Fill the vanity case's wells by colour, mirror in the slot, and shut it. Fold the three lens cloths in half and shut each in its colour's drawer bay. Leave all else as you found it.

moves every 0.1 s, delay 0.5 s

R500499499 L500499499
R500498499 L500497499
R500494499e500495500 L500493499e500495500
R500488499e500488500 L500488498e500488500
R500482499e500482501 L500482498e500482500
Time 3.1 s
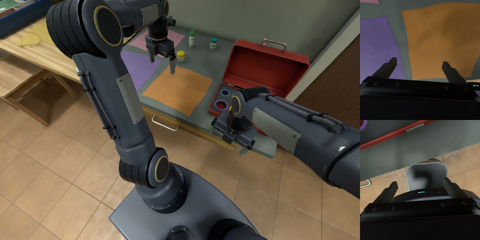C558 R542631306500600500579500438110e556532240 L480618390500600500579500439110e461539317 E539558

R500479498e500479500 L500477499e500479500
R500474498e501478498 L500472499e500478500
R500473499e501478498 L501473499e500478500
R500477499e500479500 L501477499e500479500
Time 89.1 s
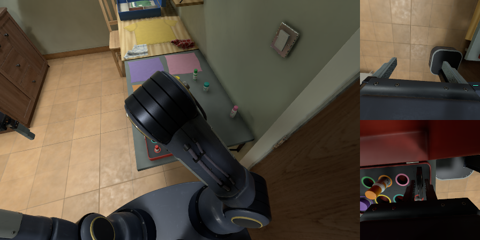C555 R491674332500600500528500404022e495550288 L362619307500600499596500527110e409540248 E485555

R503454506500500497500
R505455508501500497500
R508458510501500497520e509495490
R515467513501500497500e507496497
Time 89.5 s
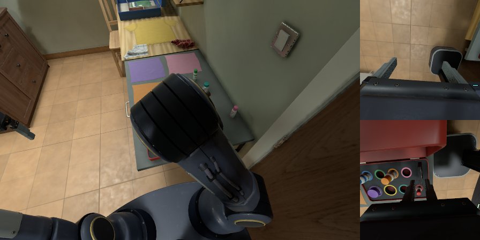C555 R491657333500600501528501404022e501543278 L362619307500600499596500527110e409540248 E485555

R522478516501500497500e507497505
R532487521501500497500e507498512
R539494524501500497500
R541498526501500496500
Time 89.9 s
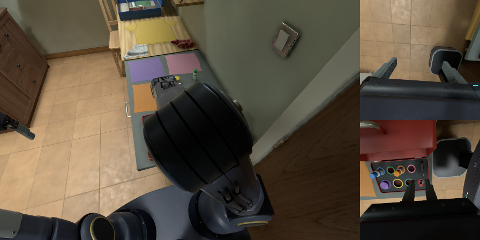C555 R491638335503600502528501404022e507538269 L362619307500600499596500527110e409540248 E485555

R541500526501500496500
R540499526501500496500
R541498527501500497500
R541499527501500497500
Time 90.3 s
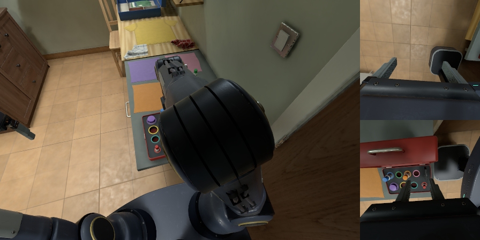C555 R499628342507600503528501404042e511537270 L362619307500600499596500527110e409540248 E485555

R541500527501500496500
R541500526502500496500
R541499526502500496500
R540500525501500497500
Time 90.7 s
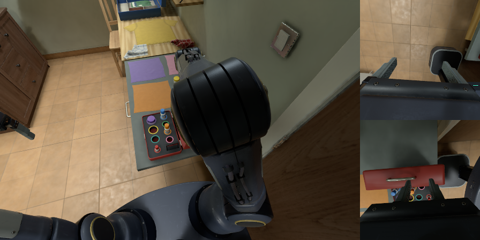C555 R517627355513599504528500404042e514537282 L361619307500600499596500527110e409540248 E485555

R540503524501500497500
R539510522501500497500
R537517520
R534523518501500498500
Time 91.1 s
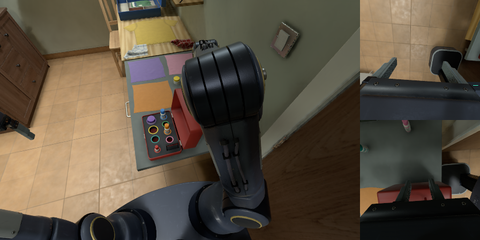C555 R534627366518598506528500404042e517539292 L361619307500600499596500527110e409540248 E485555

R535527516
R533529515501500499500
R534530515501500499500
R532532514
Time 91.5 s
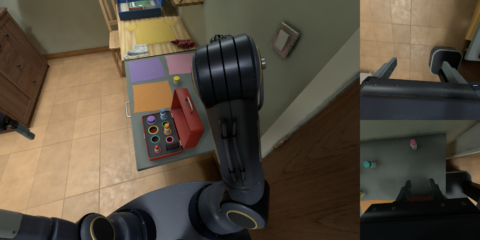C555 R549630376522597506528500404042e521542303 L361619307500600499596500527110e409540248 E485555

R529535512501500499500
R522534508e506521525
R516531505
R511524502
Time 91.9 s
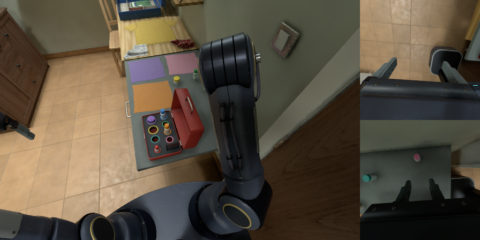C555 R563641383523597507528500404042e525549316 L361619307500600499596500527110e409540248 E485555

R507517501
R504509500
hold
hold
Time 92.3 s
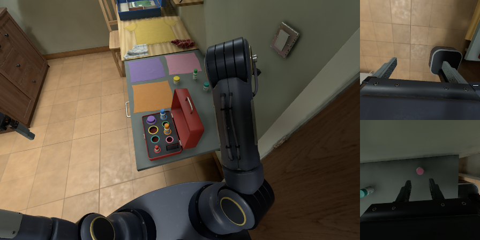C555 R572654388525597507528500404042e528555324 L361619307500600499596500527110e409540248 E485555

hold
hold
R500499499
R499499499
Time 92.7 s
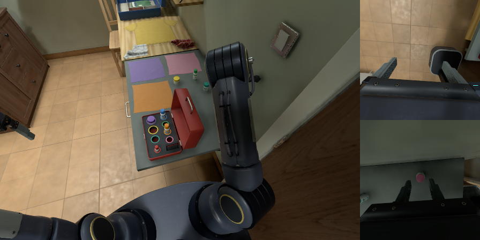C555 R576662389525597507528500404042e529560329 L361619307500600499596500527110e409540248 E485555

hold
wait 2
R502504499
R503508499
R504514500
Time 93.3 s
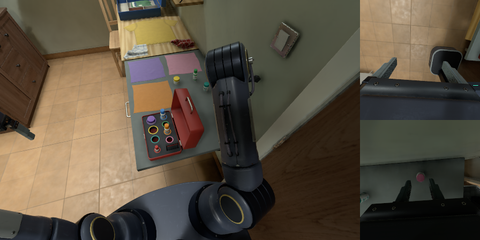C555 R575662389525597508528500404042e529559329 L361619307500600499596500527110e409540248 E485555

R504517500
R505518500
R504517500
R504513499
R503508499
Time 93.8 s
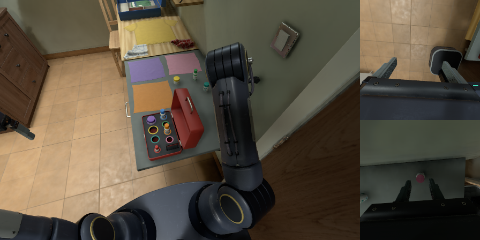C555 R576664389525597508528500404042e530560329 L361619307500600499596500527110e409540248 E485555

hold
hold
hold
R500500499500500500460
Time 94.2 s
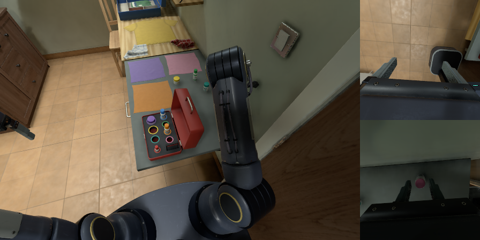C555 R578672389525597507528500404042e531565333 L361619307500600499596500527110e409540248 E485555

R500500499500500500460
R500500499500500500460
hold
R501499500500500500472
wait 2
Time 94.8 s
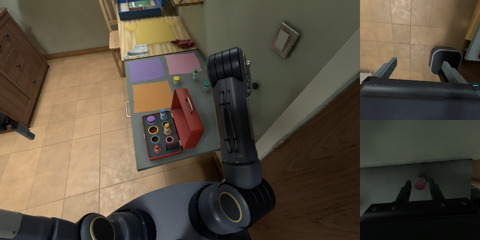C555 R578673389525597507528500404042e531565334 L361619307500600499596500527110e409540248 E485555

hold
hold
hold
hold
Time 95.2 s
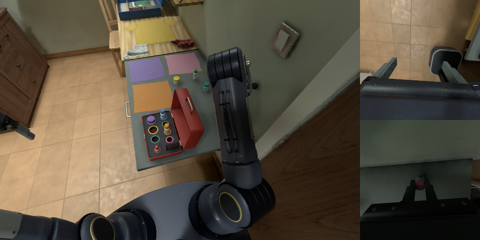C555 R578673389525597507528500404022e531566334 L361619307500600499596500527110e409540248 E485555

R499489498
R497477497
R493465496
R490459495
R485459492
R481460489
R477461487
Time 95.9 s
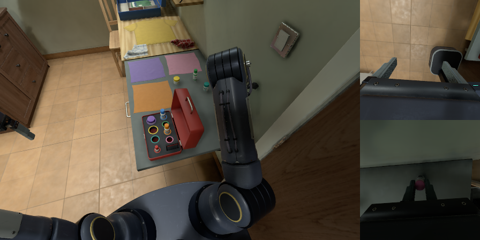C555 R578670389525597507528500404021e531563332 L361619307500600499596500527110e409540248 E485555

R476461486
R475461485
R476462484
R477464485
